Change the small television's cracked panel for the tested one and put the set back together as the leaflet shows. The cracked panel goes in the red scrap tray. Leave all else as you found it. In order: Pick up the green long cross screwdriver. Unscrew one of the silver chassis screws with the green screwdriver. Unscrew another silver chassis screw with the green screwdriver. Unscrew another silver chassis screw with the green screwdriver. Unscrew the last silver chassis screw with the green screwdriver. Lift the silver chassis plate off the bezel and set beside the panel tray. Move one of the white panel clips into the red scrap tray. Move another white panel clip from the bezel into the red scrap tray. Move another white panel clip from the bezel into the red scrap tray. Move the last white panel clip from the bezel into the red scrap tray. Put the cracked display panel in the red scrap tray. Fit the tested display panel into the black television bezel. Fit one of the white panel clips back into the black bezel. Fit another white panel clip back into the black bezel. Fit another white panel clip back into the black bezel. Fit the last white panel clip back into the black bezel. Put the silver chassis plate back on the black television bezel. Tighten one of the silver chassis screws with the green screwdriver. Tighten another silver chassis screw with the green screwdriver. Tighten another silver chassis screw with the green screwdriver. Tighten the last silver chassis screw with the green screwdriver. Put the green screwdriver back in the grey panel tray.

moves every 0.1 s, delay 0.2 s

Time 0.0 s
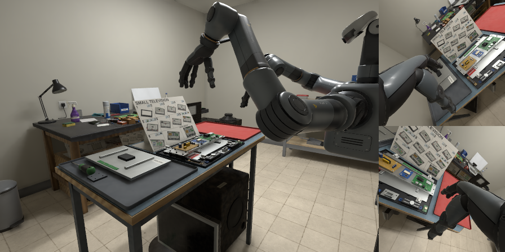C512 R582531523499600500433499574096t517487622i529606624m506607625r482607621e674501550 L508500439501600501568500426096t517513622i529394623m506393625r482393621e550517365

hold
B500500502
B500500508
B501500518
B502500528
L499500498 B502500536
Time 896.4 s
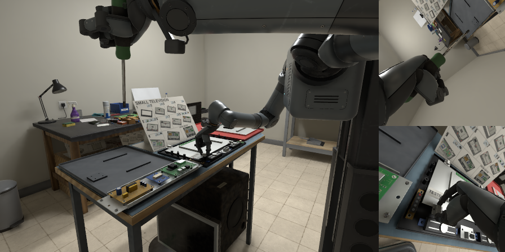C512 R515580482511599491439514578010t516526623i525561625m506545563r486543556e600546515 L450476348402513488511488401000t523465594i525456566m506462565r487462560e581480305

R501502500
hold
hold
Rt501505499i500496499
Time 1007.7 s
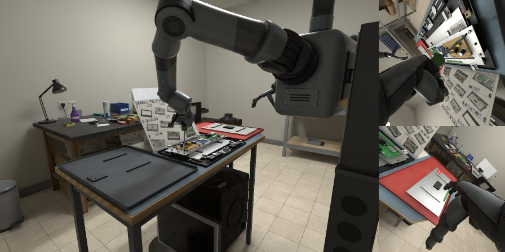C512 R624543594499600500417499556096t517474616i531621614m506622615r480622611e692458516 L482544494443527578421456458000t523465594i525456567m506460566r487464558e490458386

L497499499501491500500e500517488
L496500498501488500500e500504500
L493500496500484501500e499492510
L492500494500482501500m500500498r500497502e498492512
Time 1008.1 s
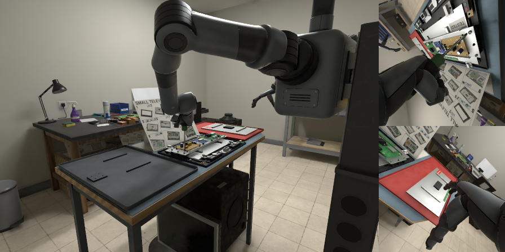C512 R624543594499600500417499556096t517474616i531621614m506622615r480622611e692458516 L480545493433527569428457446000t523465594i525456567m506460566r487464558e490467378

L493500492500481501500m500499497r500495503e498500509
L494500492500480501500m500499496r500494502e497505507
L495500492500480500500m500499494r500494502e496505511
L496499492500480500500m500499493r500496501
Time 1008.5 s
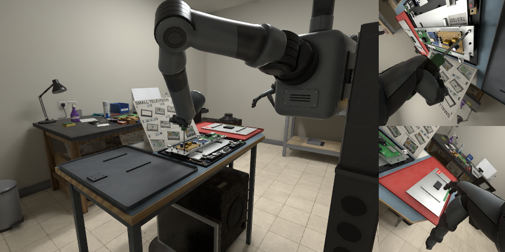C512 R624543594499600500417499556096t517474616i531621614m506622615r480622611e692459516 L476544489416526548445456429000t523465594i525456567m506460566r487462560e489465381

L497499492500481501500m500499492r500498499
L498500494500487501500
L500499497500494500500
Lm500500499r500502499
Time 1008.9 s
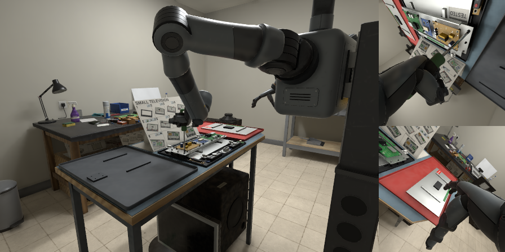C512 R624543594499600500417499556096t517474616i531621614m506622615r480622611e692458516 L474545485406526523467456417000t523465594i525456567m506460566r487461560e488467387

L500499500m500500498r500503498
Lm500499497r500504497
L499499498500494500500m500498495r500503496
L499499495500486500500r500501496
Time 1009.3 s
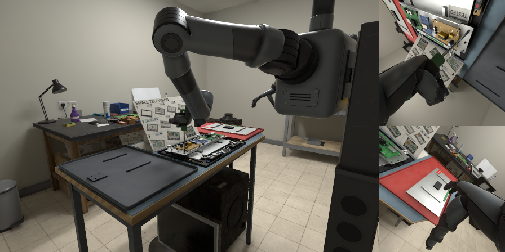C512 R624543594499600500417499556096t517474616i531621614m506622615r480622611e692458516 L474544484406527521469456416000t523465594i525456567m506460566r487463560e488467388

L499500493500482500500m500498494r500499497
L500501492500481500500e498503523
L500501491500481500500e499503523
L500500491500481500500e500505521
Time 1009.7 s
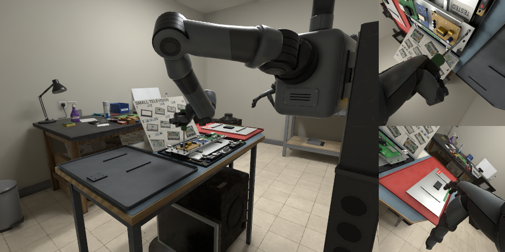C512 R624543594499600500417499556096t517474616i531621614m506622615r480622611e692458516 L474545481404527501487456411000t523465594i525456567m506460566r487464559e487469393

L501500491500480500500e500506521
L501499491500480500500
L502499492500480500500
L503499492500481500500
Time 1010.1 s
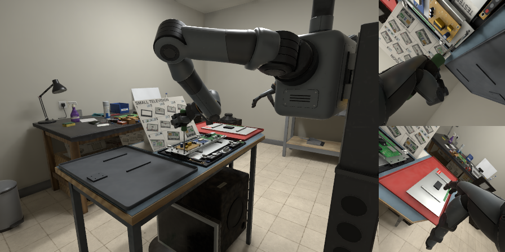C512 R624543594499600500417499556096t517474616i531621614m506622615r480622611e692459516 L474545476407527473513456411000t523465594i525456567m506460566r487464559e486470402

L503499492500481500500
L503499491500481500500
L505499492500481500500
L506500493500481500500e503507517
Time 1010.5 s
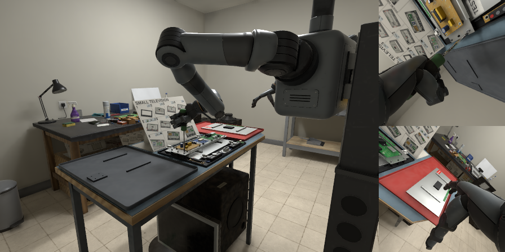C512 R624543594499600500417499556096t517474616i531621614m506622615r480622611e692459516 L476545471419527448538456419000t523465594i525456567m506460566r487464558e487474409

L506501494500481500500e504500519
L506500494500481500500e506493521
L507498494500481500500e507489521
L507497495500480500500e508487521
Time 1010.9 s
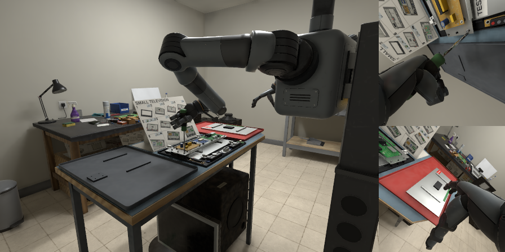C512 R624543594499600500417499556096t517474616i531621614m506622615r480622611e692458516 L479545467437526427559456433000t523465594i525456567m506460566r487464558e488476416

L507499495500481500500e509487521
L507500495500481500500e509487519
L508500496500481499500e510487519
L508500497500481499500e511487518
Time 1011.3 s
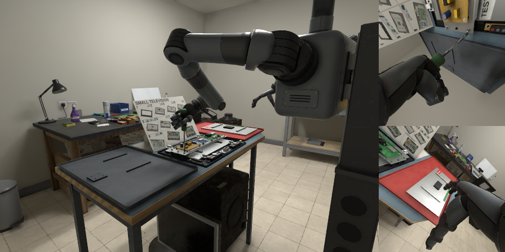C512 R624543594499600500417499556096t517474616i531621614m506622615r480622611e692459516 L483544464461526412576456453000t523465594i525456567m506461566r487464558e491471425

L508500498501481500500e511488517
L509499498501481500500e511488516
L509500498500481500500e512489516
L509500499500481500500e513490516
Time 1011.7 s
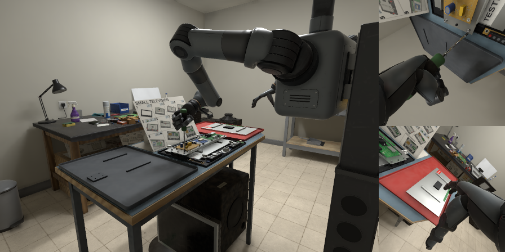C512 R624543594499600500417499556096t517474616i531621614m506622615r480622611e692459516 L488544462488526404587456477000t523465594i525456567m506461566r487464558e496465433

L508500501501481500500e513491515
L508499501501481500500e510494512
L508500501500481500500e505501507
L508500501500481500500
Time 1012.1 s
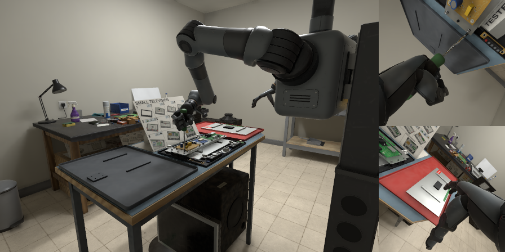C512 R624543594499600500417499556096t517474616i531621614m506622615r480622611e692459516 L493545462516526405590456503000t523465594i525456567m506461566r487464558e501461440

L508501502500481500500
L507501502500481500500
L507501502500483500500
L506500502501486500500
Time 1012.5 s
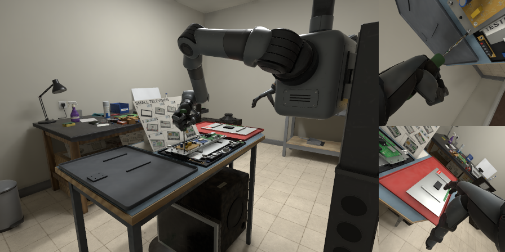C512 R624543594499600500417499556096t517474616i531621614m506622615r480622611e692459516 L497545464543526413585456529000t523465594i525456567m506461566r487464558e502463442

L504500502501489500500
L503500501500492500500
L502500501500495500500
hold
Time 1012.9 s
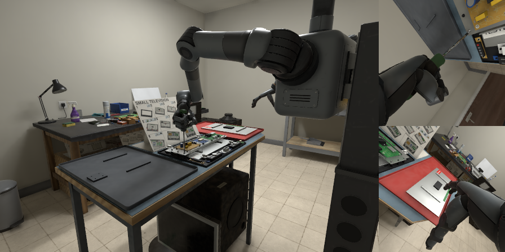C512 R624543594499600500417499556096t517474616i531621614m506622615r480622611e692459516 L500545465559526424578456545000t523465594i525456567m506461566r487463558e501466441

hold
L502499501500500502500
L503499502499499503500
L502500502
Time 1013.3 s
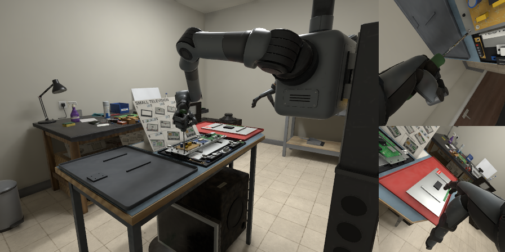C512 R624543594499600500417499556096t517474616i531621614m506622615r480622611e692459516 L501545465561526426576456547000t523465594i525456567m506461566r487463558e501466441

L500502501500500501500
L500503500
L500503500
hold
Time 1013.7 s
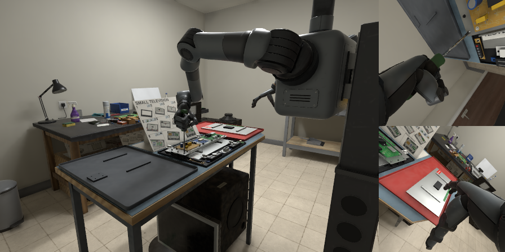C512 R624543594499600500417499556096t517474616i531621614m506622615r480622611e692459516 L502546466561527426577458548000t523465594i525456567m506461566r487463558e502466442

hold
hold
L497501498500508500500
L494502495500516500500e503494503
L493501495500519500500e504491502
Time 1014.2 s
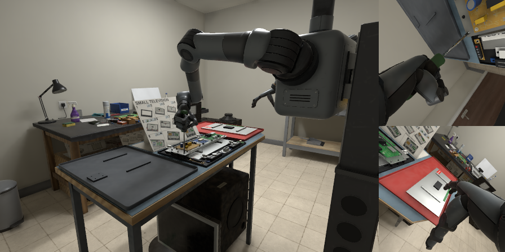C512 R624543594499600500417499556096t517474616i531621614m506622615r480622611e692459516 L502546466561527426577458548000t523464594i525456567m506461566r487464558e502467443

L492501496500520500500e503492501
L491500497500520500500e502492500
L490500497500519500500e501491499
L490500498500519500500
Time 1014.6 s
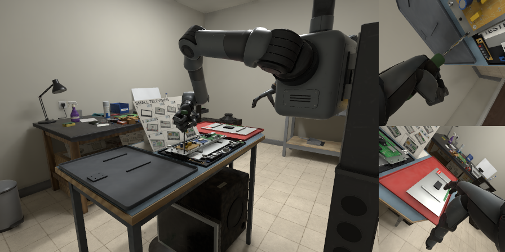C512 R624543594499600500417499556096t517474616i531621614m506622615r480622611e692459516 L498547464539528412587459526000t523464594i525456567m506461566r487464558e503464443

L491500499500520500500
L492500500500519500500
L491500501500519500500
L491500501500519500500
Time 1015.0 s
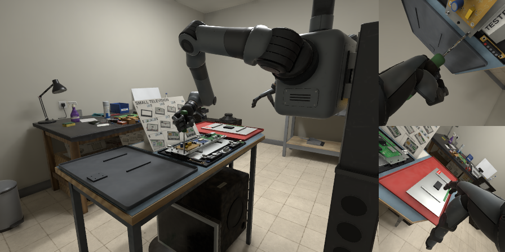C512 R624543594499600500417499556096t517474616i531621614m506622615r480622611e692458516 L492547463512528405591458499000t523464594i525456567m506461566r487463558e503460443

L491501501500519500500
L490500502500519500500
L490500502500519500500m500499499r500499501e502489496
L491499504500519501500m500498498r500498503
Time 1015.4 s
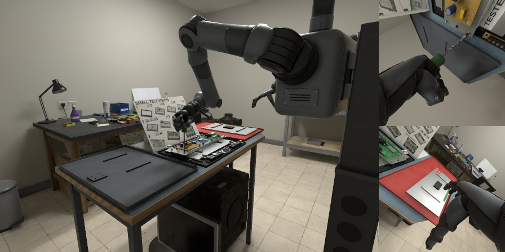C512 R624543594499600500417499556096t517474616i531621614m506622615r480622611e692458516 L487547463484527405587458474000t523464594i525456567m506461566r487463558e503457441

L492498505500519500500m500497498r500497503
L493499505500519500500m500497496r500497503
L493500505501519500500e490500485
L494501505501519500500m500498494e482507478
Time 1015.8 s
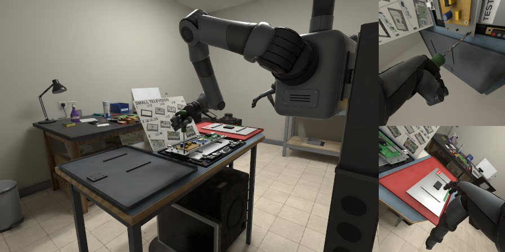C512 R624543594499600500417499556096t517474616i531621614m506622615r480622611e692459516 L482546465458527413576458450000t523464594i525456568m506460566r487462560e504452439

L494501505501519499500e481510475
L494501506501519499500e483510474
L495500507500518500500e485511475
L497500504500512500500e491507484
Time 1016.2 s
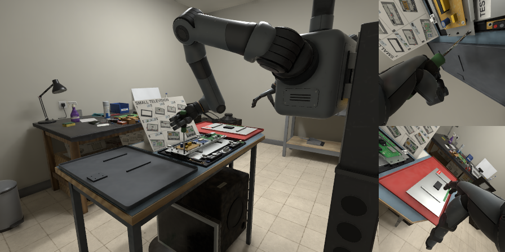C512 R624543594499600500417499556096t517474616i531621614m506622615r480622611e692458516 L478546468435527429559458430000t523464594i525455567m506460566r487461560e498454431

hold
hold
hold
L499500502500505500500e496504492
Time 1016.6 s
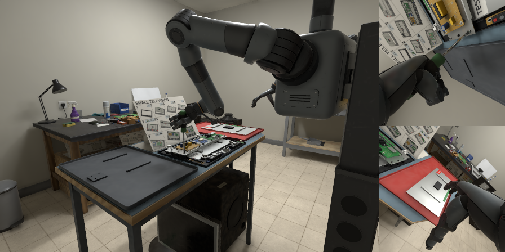C512 R624543594499600500417499556096t517474616i531621614m506622615r480622611e692459516 L476546470423527442545459421000t523464594i525455567m506460566r487461560e494457424

L498500505500511500500e492507484
L497500507500516499500e489510477
L497500508500519499500e489512472
L498499508500519500500e490512469
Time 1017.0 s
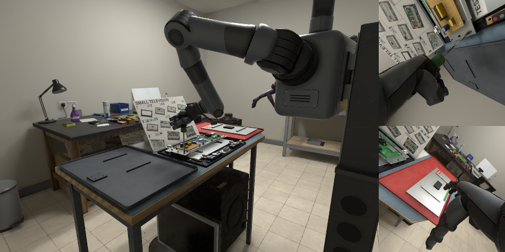C512 R624543594499600499417499556096t517474616i531621614m506622615r480622611e692459516 L475546471419527448539459418000t523464594i525455567m506460566r487461560e492459421

L499499508500519500500e492513468
L499499509500520500500e493513467
L500500509501520499500e494513466
L500500508501519499500e497510468
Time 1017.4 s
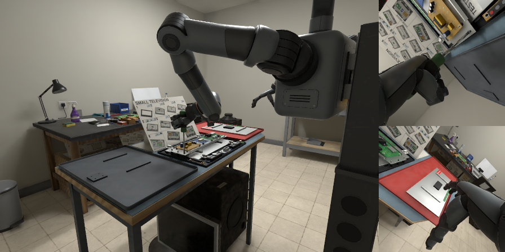C512 R624543594499600500417499556096t517474616i531621614m506622615r480622611e692459516 L474546476408527472515458410000t523464594i525455567m506460566r487461560e488464409

L500500508500519499500e499507469
L502500508500520499500e501506470
L502500508500520500500m500500498r500502498
L502500508500520499500m500500497r500503497
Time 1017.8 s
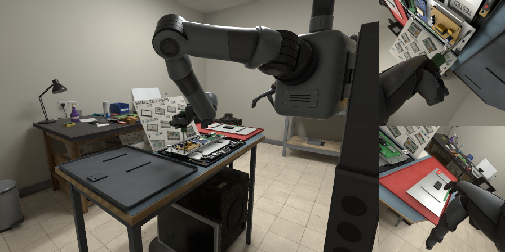C512 R624543594499600499417499556096t517474616i531621614m506622615r480622611e692459516 L473546481404527500489459410000t523464594i525455567m506460566r487461561e487469396

L503500509500519499500m500500496r500504496
L503501509500519499500m500499494r500503495
L503501508500520499500
L504500507500519499500r500500497
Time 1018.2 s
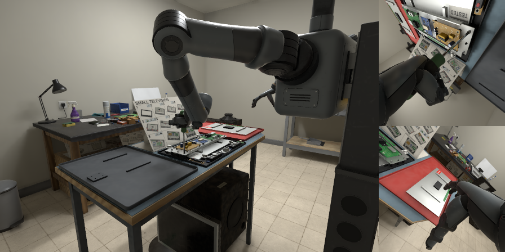C512 R624543594499600500417499556096t517474616i531621614m506622615r480622611e692458516 L474546486408526528463458417000t523464594i525456567m506460566r487463559e488469386

L504499507500519500500
L505499508501520500500
L505498508501519499500e502508488
L504499505500514499500
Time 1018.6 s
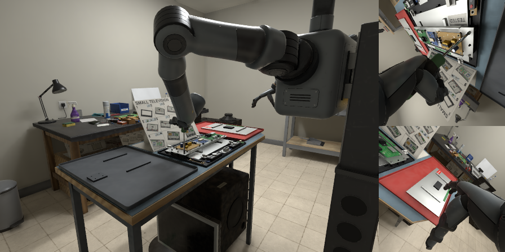C512 R624543594499600500417499556096t517474616i531621614m506622615r480622611e692458516 L477546490420527553440458431000t523464594i525456567m506461566r487464558e489469380

L502500503500508500500
L504500503500506499500e501500500
L502500502500506500500e499488508
L500500503500506500500e499481513
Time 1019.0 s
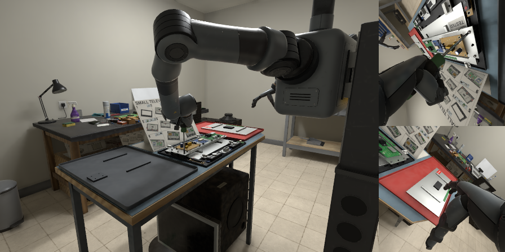C512 R624543594499600500417499556096t517474616i531621614m506622615r480622611e692458516 L479546493433527569427458445000t523464594i525456567m506461565r487464558e490473375

L501500503500507500500e499477517
L504501503500509500500
L505501503500511500500
L503501502499508500500
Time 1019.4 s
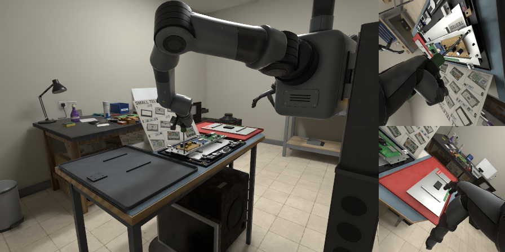C512 R624543594499600500417499556096t517474616i531621614m506622615r480622611e692458516 L480546494440527575422459453000t523464594i525456567m506461565r487464558e489466380

hold
hold
L500500500501500500500
hold
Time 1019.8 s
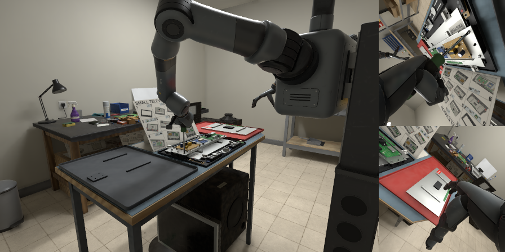C512 R624543594499600500417499556096t517474616i531621614m506622615r480622611e692458516 L482546495448528581418458462000t523464594i525456567m506461565r487464558e490458387

L501500500501501500500
L504501502501508500500
L507501503500515500500
L509501503500518500500
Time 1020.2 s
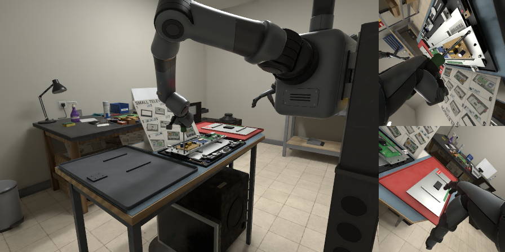C512 R624543594499600500417499556096t517474616i531621614m506622615r480622611e692458516 L482546495449527581417459462000t523464594i525456567m506461565r487464558e490458387

L509501502500519500500
L509501500500519500500
L509501499501519500500
L508501499501520500500
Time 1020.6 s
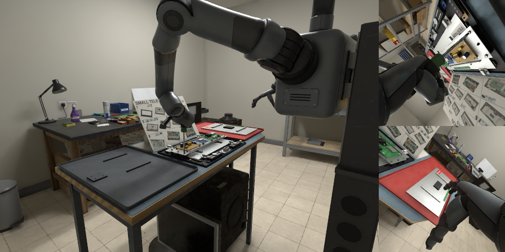C512 R624543594499600500417499556096t517474616i531621614m506622615r480622611e692458516 L487546497471528592410458484000t523464594i525456567m506461565r487464558e491452396

L508501499500520500500
L509500499500519500500
L509500499500519500500
L509500498500519500500
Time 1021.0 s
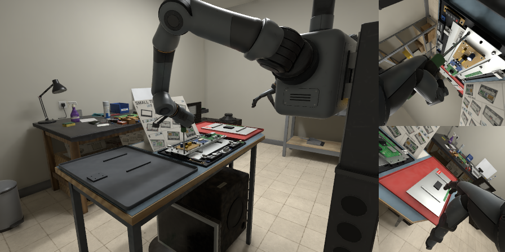C512 R624543594499600500417499556096t517474616i531621614m506622615r480622611e692458516 L491546497499527596410458511000t523464594i525456567m506461565r487464558e491451404

L508501497500519500500
L508501496500519500500
L508501496500519500500e500509514
L508501495500519499500e501510514
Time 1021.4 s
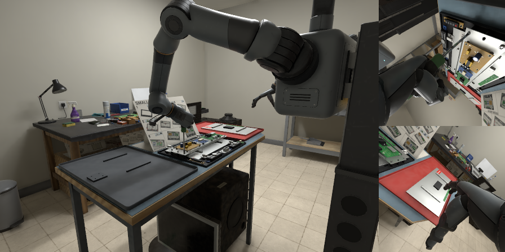C512 R624543594499600500417499556096t517474616i531621614m506622615r480622611e692458516 L496546496526527593417458536000t523464594i525456567m506461565r487464558e492453412

L508501494500519499500e504507520
L507501494500519500500e506504526
L506501494500519500500e509504528
L506500494500519500500e510504529
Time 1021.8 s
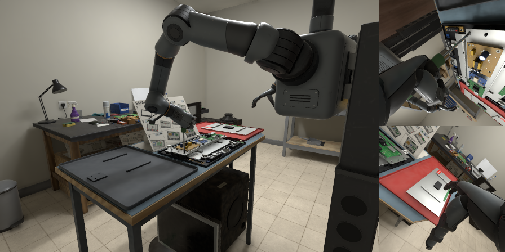C512 R624543594499600500417499556096t517474616i531621614m506622615r480622611e692459516 L501547494552527581430458559000t523464594i525456567m506461565r487464558e492456419

L506500492500519500500e512504528
L505500492500519499500e513505528
L504501492500518500500e514506526
L503501495500512500500e509504517
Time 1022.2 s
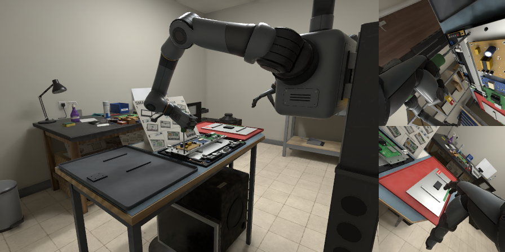C512 R624543594499600500417499556096t517474616i531621614m506622615r480622611e692458516 L505547490573527563451458576000t523464594i525456567m506461565r487464558e497458431

Le503502507
hold
hold
L500499500500499500500
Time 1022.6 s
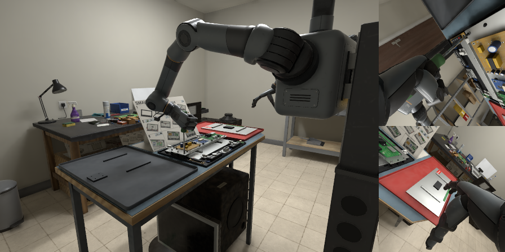C512 R624543594499600500417499556096t517474616i531621614m506622615r480622611e692458516 L507547488583528548465458584000t523464594i525456567m506461565r487464558e501459439

L501497502499498501500
L501495502499497501500
L500494501500496500500
L498495502500490500500
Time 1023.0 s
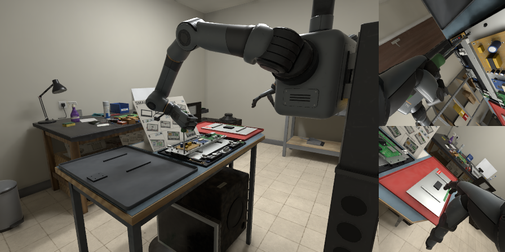C512 R624543594499600500417499556096t517474616i531621614m506622615r480622611e692458516 L507546488582528549465458584000t523464594i525456567m506461565r487464558e501458439

L496497505500484500500
L495499507500482500500
L495499508500482500500e493493483
L495499507500481500500e493492480
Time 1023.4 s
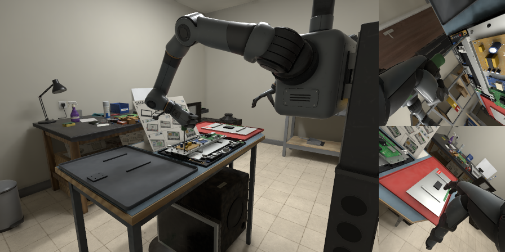C512 R624543594499600500417499556096t517474616i531621614m506622615r480622611e692458516 L506545490574529561453458578000t523464594i525456567m506461565r487464558e500455435

L495499506500481500500e494492481
L493499505500481500500e495492482
L492498505500482500500e496492482
L492499504499482500500e496493481
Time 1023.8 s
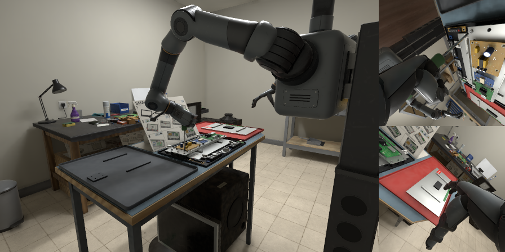C512 R624543594499600499417499556096t517474616i531621614m506622615r480622611e692459516 L502545494554528579433459561000t523464594i525456567m506461565r487464558e497451427

L493500504499481500500e496493481
L493500504500481501500e497494482
L492499503500482501500e498494482
L492499502500482500500e498495482
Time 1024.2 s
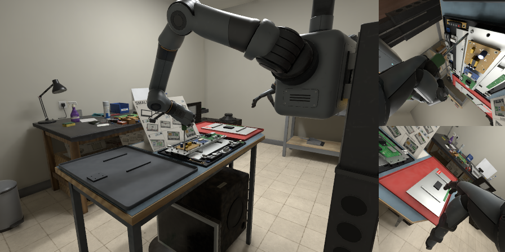C512 R624543594499600500417499556096t517474616i531621614m506622615r480622611e692458516 L498544496530529591418459540000t523464594i525456567m506461565r487464558e495448419

L492500502500482500500e496498479
L491500501500481500500e495501475
L491500499500481500500e495503472
L491500499499482500500e496505473
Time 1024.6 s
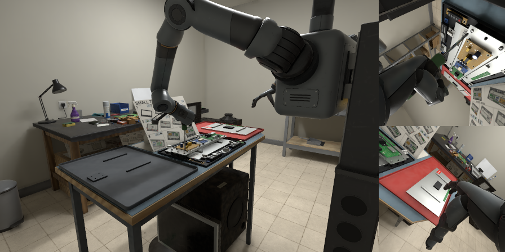C512 R624543594499600500417499556096t517474616i531621614m506622615r480622611e692458516 L493544498504528596410458516000t523464594i525456567m506461565r487464558e494447411

L491500499500482500500
L492500499500481500500
L492500498500481500500
L492499497500482500500
